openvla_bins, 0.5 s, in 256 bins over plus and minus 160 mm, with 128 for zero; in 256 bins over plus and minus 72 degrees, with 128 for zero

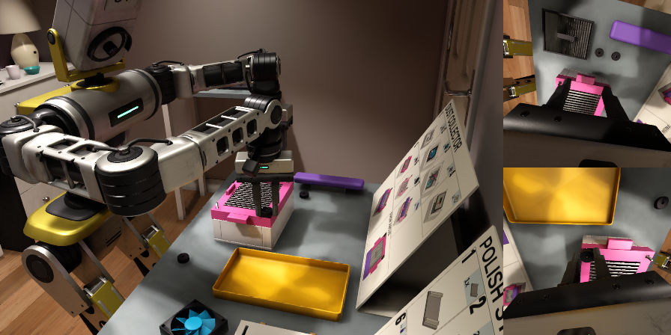R 31 85 880, 6 90 43, -100 2 9, 23. L 42 -34 1033, 6 90 43, 93 10 -34, 58. Base. Camera 1351, -6 -90 -43

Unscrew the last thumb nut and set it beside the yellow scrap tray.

128 128 128 124 59 96 45 128 128 128 128 128 128 134 128 128 128
